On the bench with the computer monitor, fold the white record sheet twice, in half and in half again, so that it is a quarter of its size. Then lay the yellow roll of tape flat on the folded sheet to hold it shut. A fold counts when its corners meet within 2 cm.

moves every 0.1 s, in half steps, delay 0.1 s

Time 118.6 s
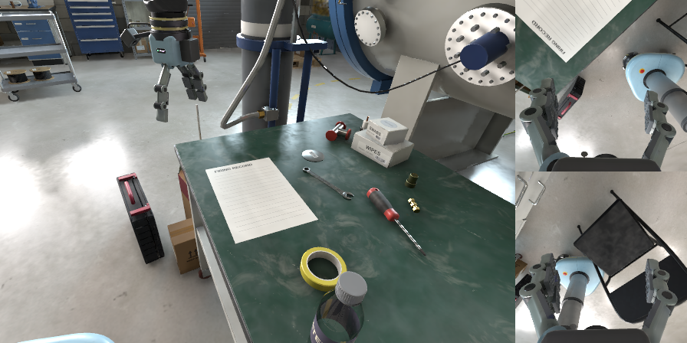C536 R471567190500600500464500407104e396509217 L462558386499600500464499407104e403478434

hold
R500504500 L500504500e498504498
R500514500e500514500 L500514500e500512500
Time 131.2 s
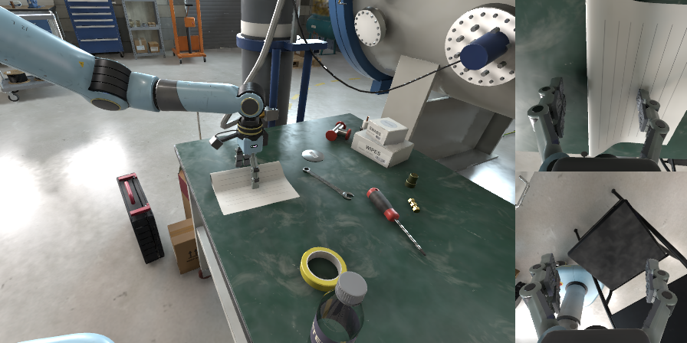C536 R471602190500600500464500407104e397547217 L497616409498600506536507407091e420551403

L496454509489500496513
L490448521487500495500
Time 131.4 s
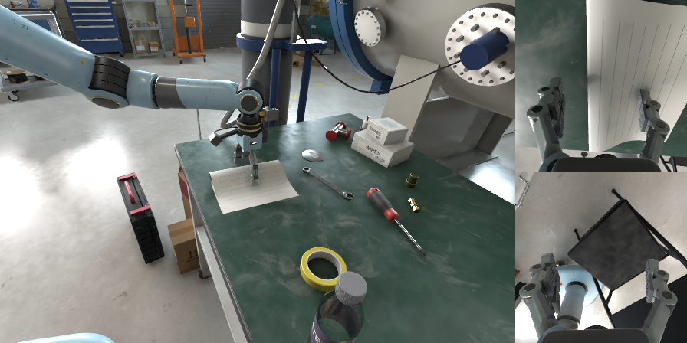C536 R471602190500600500464500407104e397547217 L497613410499600505536506407093e419551404

L486456530491494496500
L490474522496456499500
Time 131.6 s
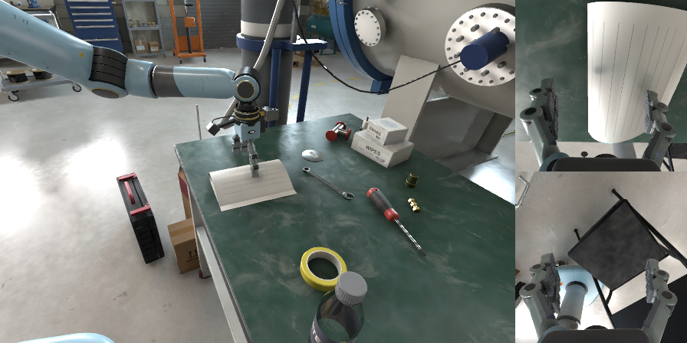C536 R471602190500600500464500407104e397547217 L496608413500600501537501407104e417547410

L498490509498418500500
L500498500498398500500
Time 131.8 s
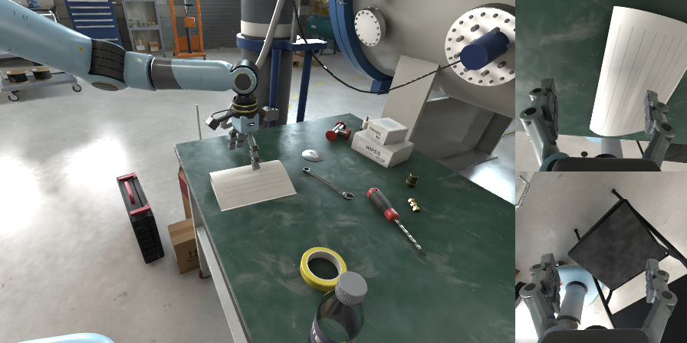C536 R471602190500600500464500407104e397547217 L495606415500600500563500422104e416544413

L500500500498394500500
L498500500500394500500
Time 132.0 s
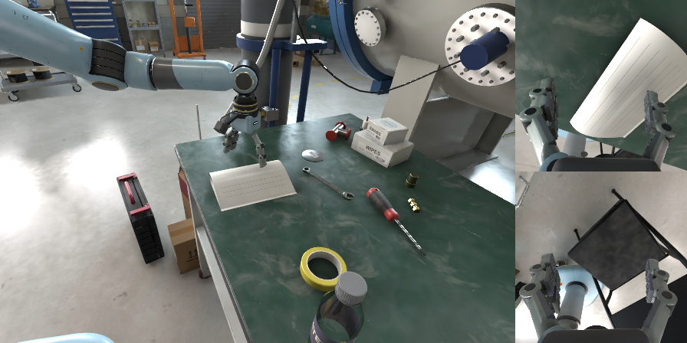C536 R471602189500600500464500407104e397547217 L495606415500600500583500444104e416544413

L500500498500394500500
L500500498500394500500
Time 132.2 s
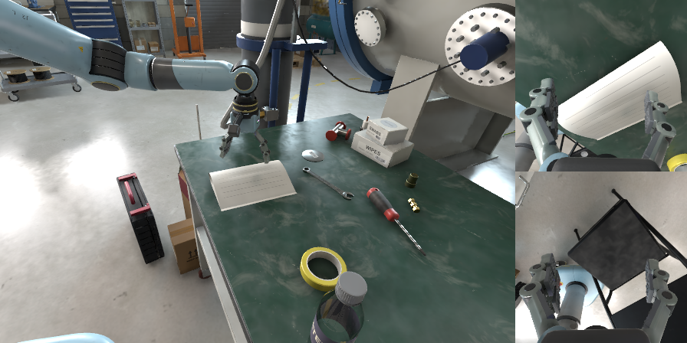C536 R471602190500600500464500407104e397547217 L495606415500600500598500480104e416544413

L500498500500402500500
L498498500500438500500
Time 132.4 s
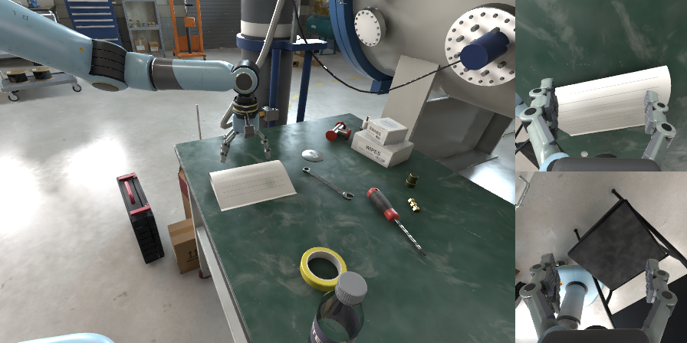C536 R471602190500600500464500407104e397547217 L495606415500600500598500518104e416544413

hold
hold
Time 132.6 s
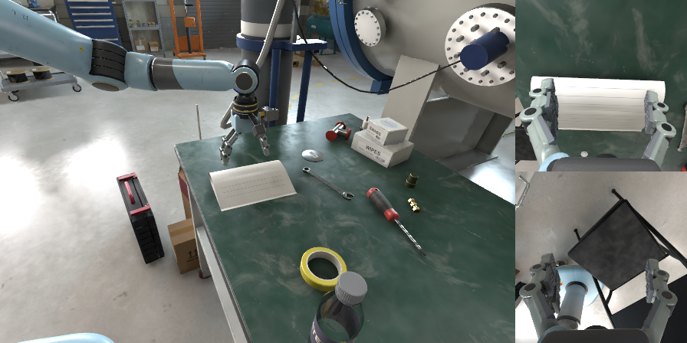C536 R471602190500600500464500407104e397547217 L495606415500600500593500536104e416544413

L500500500500500498500
hold
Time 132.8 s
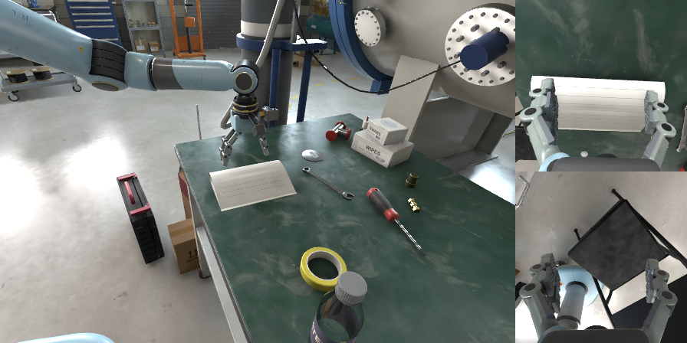C536 R471602190500600500464500407104e397547217 L495606415500600500593500536104e416544413

hold
L498520498
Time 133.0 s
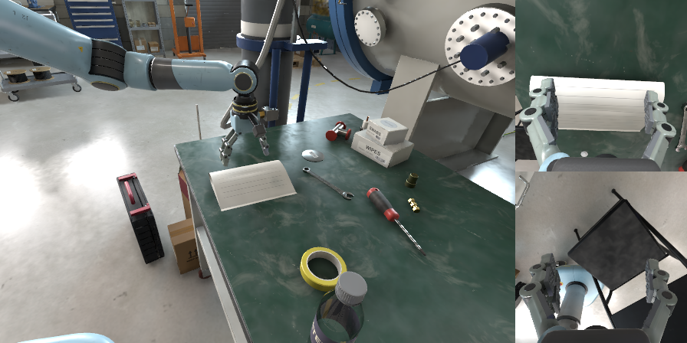C536 R471602190500600500464500407104e397547217 L495606415501600500593499536104e416544413

L497542497
L497546497
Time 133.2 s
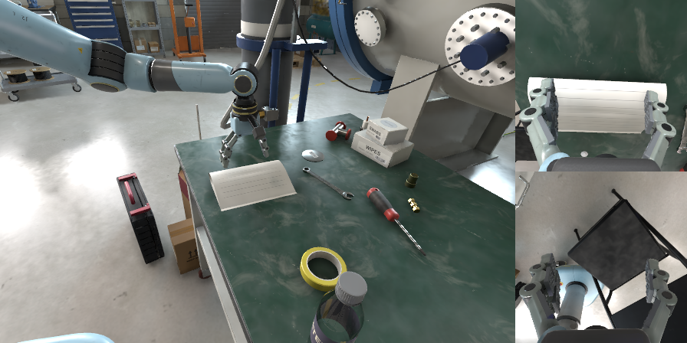C536 R471602190500600500464500407104e397547217 L495609414501600500593500536104e416544413

L498536498500502500500
L498530498
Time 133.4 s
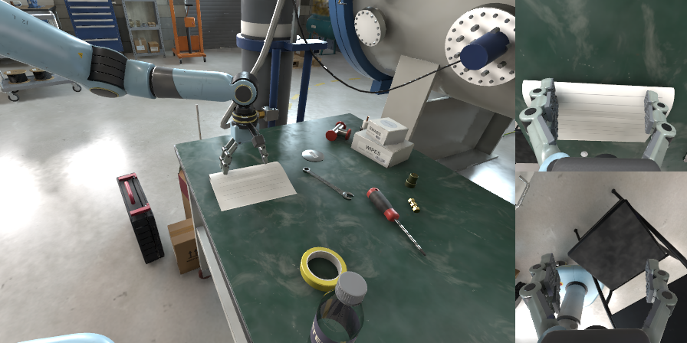C536 R471602190500600500464500407104e397547217 L495614414500600500593500536104e416547411

L498526498
L500522498
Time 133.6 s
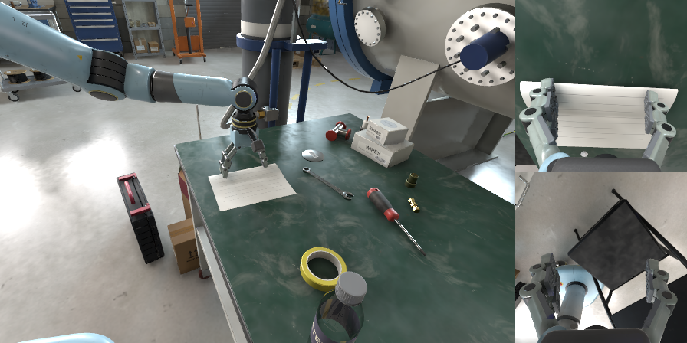C536 R471602190500600500464500407104e397547217 L495617414500600500593500535104e416548409

L498520500
L498518500
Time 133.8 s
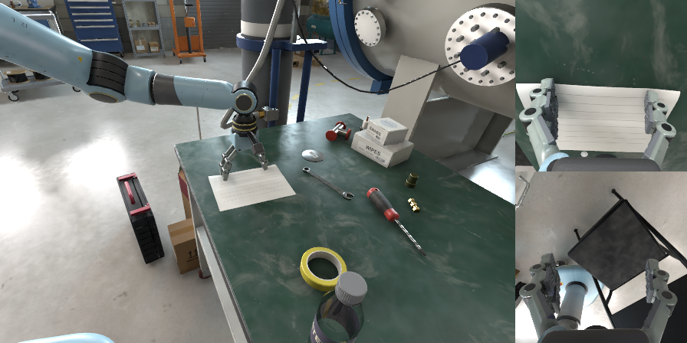C536 R471602189500600500464500407104e397547217 L495618414500600500593500535104e417549408

L500514500
L500492500
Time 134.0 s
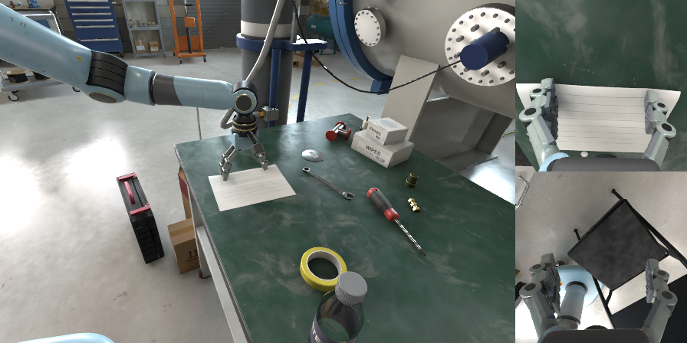C536 R470602189500600500464500407104e397547217 L495618414500600500593500535104e417549408

L501468496
L506452482
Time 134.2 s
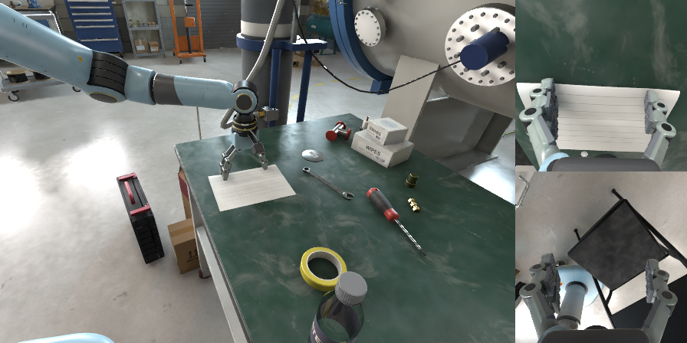C536 R471602190500600500464500407104e397547217 L495617414500600500593500536104e416549408

L511456465
L518476449
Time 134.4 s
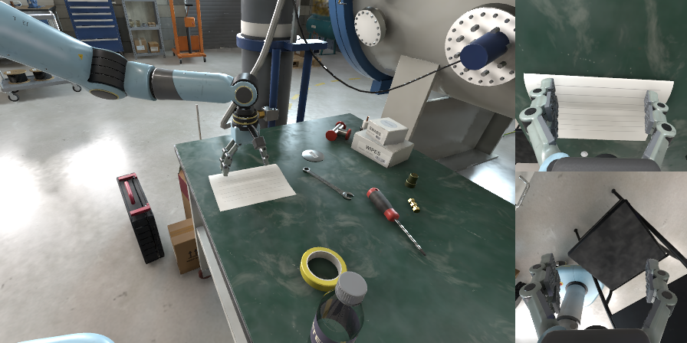C536 R471602190500600500464500407104e397547217 L496612411500600500593500536104e416548410

L521490446
L513496466
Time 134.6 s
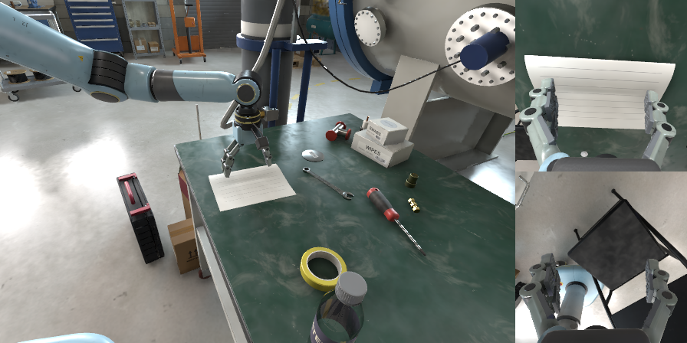C536 R471602190500600500464500407104e397547217 L498610404500600500593500536104e419550406

L503498487
hold
